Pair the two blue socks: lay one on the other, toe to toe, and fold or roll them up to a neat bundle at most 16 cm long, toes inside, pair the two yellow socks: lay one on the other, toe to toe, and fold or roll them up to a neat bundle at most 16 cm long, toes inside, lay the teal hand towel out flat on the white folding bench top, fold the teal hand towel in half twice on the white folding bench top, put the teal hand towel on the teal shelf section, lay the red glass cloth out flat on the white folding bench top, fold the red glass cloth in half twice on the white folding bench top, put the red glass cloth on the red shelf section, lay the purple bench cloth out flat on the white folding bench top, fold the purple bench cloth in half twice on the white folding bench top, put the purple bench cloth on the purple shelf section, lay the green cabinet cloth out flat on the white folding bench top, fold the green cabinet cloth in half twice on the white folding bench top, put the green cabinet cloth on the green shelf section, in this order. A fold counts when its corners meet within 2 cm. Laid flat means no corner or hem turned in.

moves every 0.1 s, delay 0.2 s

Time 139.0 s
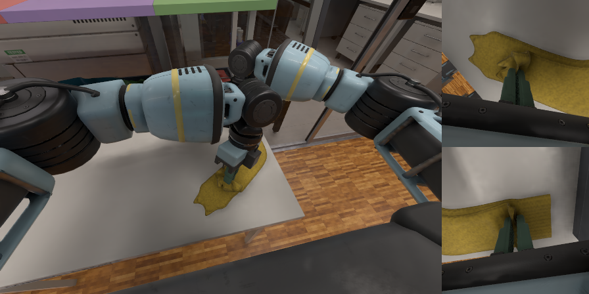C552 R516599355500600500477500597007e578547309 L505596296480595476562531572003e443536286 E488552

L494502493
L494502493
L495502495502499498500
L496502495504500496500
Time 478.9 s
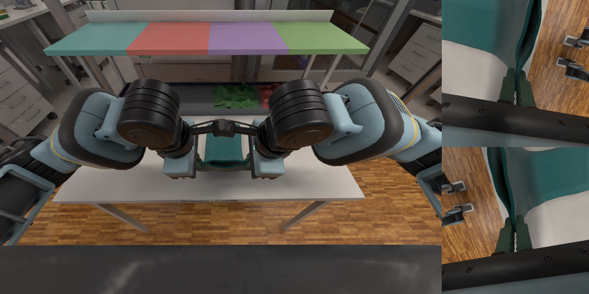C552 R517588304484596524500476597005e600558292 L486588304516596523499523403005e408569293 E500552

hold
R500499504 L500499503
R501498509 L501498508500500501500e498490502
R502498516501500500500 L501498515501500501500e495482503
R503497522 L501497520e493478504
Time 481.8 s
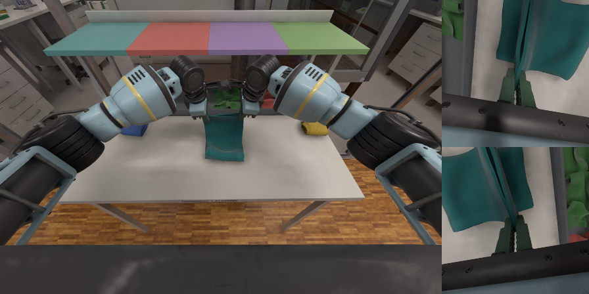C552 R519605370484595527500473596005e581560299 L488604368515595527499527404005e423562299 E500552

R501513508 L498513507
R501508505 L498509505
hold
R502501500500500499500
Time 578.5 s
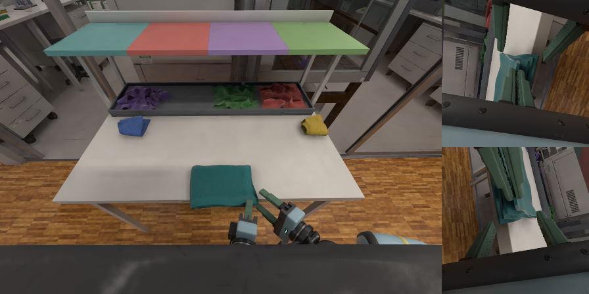C552 R532630297440525576500405531067e633581244 L524627293524530592499595469003e434621249 E500552

R500497499
R500497499500500500494
R499496499
R499496499500500500495
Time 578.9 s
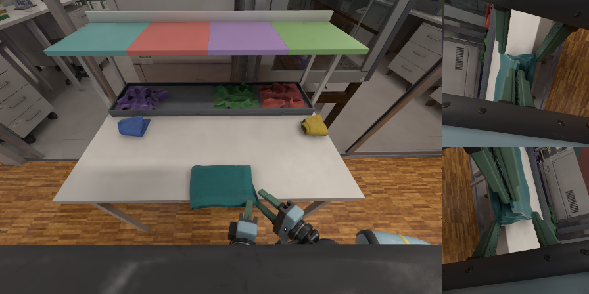C552 R531629298440525576500405531052e633581245 L524627293524530592499595469003e434621249 E500552

R499497500
R498497500500500500495
R497497501
R497497501500500500496
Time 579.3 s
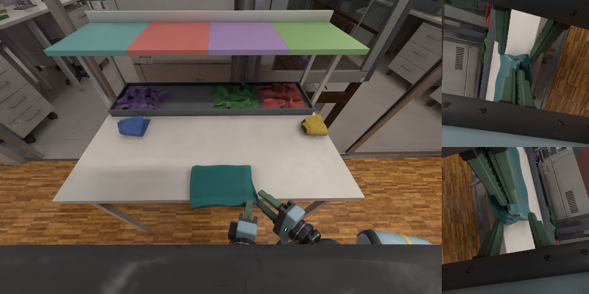C552 R531627298440525576500405531041e633580245 L524626293524530592499595469003e434621249 E500552

R497497501
R497497500501500500497
R497497500
R497497500500500500496
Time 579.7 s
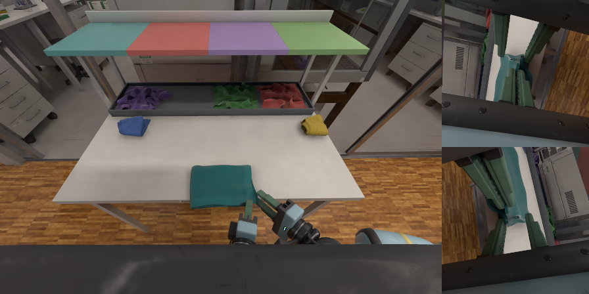C552 R530626298440525576500405531033e633580245 L524626294524530592499595469003e434621249 E500552

R497497500
R497496500
hold
hold
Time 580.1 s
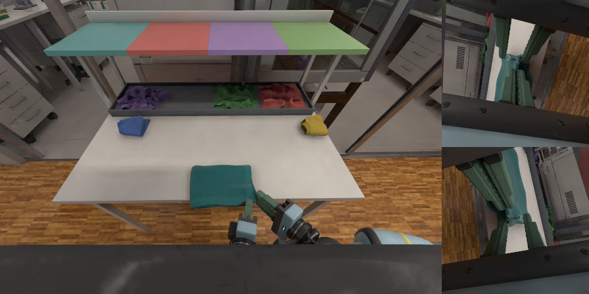C552 R529625298440525576499405531027e632581246 L523626294523529593500595470003e434621249 E500552

hold
R498498500501500501492
R498499500501500501486
R497499500
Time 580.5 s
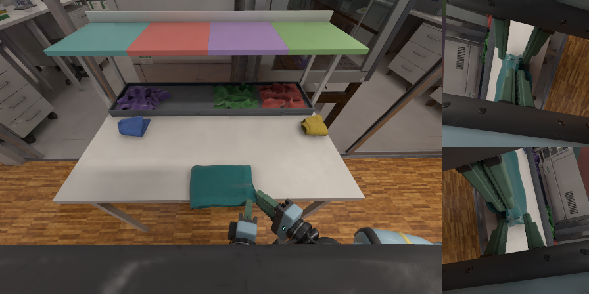C552 R529625298440526576499405531025e632581246 L523626294523529593500595470003e434621249 E500552

R497498499501499502493
R497498499
R497498499501500502495
R497498499501500502495
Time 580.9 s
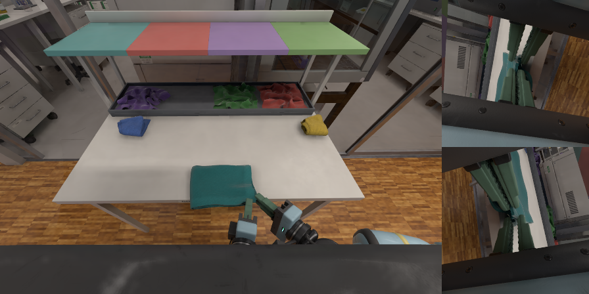C552 R529626297440526576499405531009e632581246 L523625294523529593500596471003e434621249 E500552

R497497500
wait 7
R497496500
R497495500501499502505
R497494501
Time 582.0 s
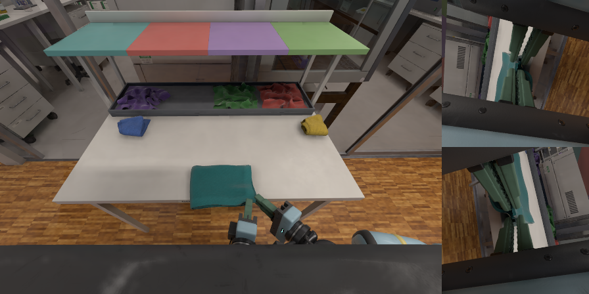C552 R529627297440525576500405531007e632582245 L523626294523529593500595470003e434621249 E500552

R498494501501499501506
R498494501
R497495501
R496495501501500502500
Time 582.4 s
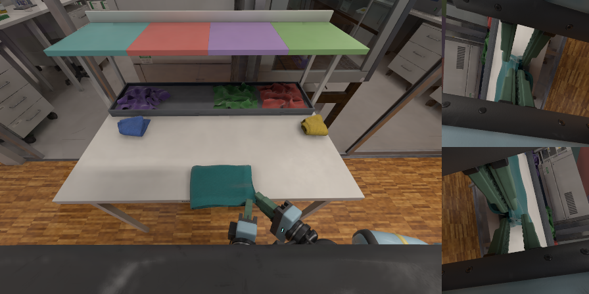C552 R529626297440525576500405531020e632582246 L523626294523529593500595470003e434621249 E500552

R495495501
R494496501
R493496501
R493496501
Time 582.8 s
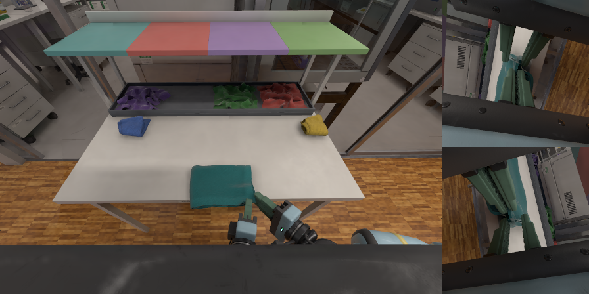C552 R528626297440524576500405531021e631582246 L523626294523529593500595470003e434621249 E500552

R493496501
hold
hold
hold
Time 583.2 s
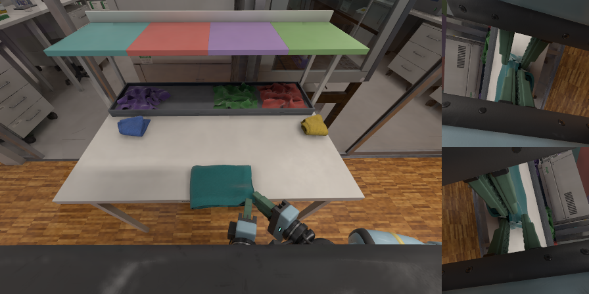C552 R527626297440524576500405531021e631583247 L523626294523529593500596470003e434621249 E500552

L503503499498502500500
L503503500
L503503502498502500500
L503503503
L502503503497502501500
R496496499500498501492
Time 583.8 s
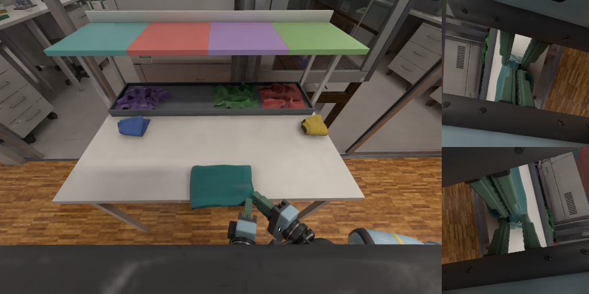C552 R527626298440524576500405531020e630583247 L523626294523529593500595470003e433620249 E500552

hold
hold
R497496499
R497496499501499502493
